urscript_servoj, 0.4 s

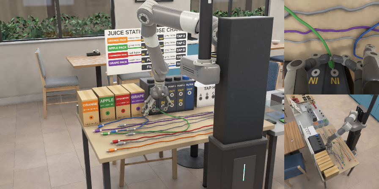R joints -47 72 -33 106 83 32 -149, 540 139 848, 10 0 -99, 4 100 1, 5, tips 0 -17 157, 30 103 173, 0 11 160, -30 95 176. Torso joints 979. Base. Camera -1181 764 1508, 92 -28 -29, -30 -96 -2
servoj([-0.8158, 1.2513, -0.5783, 1.8585, 1.4417, 0.5619, -2.5968])
rq_move(246)
set_thumb([0.000, -0.017, 0.157])
set_index([0.030, 0.103, 0.173])
set_middle([0.000, 0.011, 0.160])
set_ring([-0.030, 0.095, 0.176])
set_torso([0.979])
set_base([0.000, 0.000, 0.0000])

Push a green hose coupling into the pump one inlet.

servoj([-0.8302, 1.2565, -0.5958, 1.8327, 1.3794, 0.5749, -2.5180])
rq_move(255)
set_thumb([0.000, -0.001, 0.147])
set_index([0.030, 0.108, 0.170])
set_middle([0.000, -0.014, 0.141])
set_base([0.000, 0.000, -0.0003])
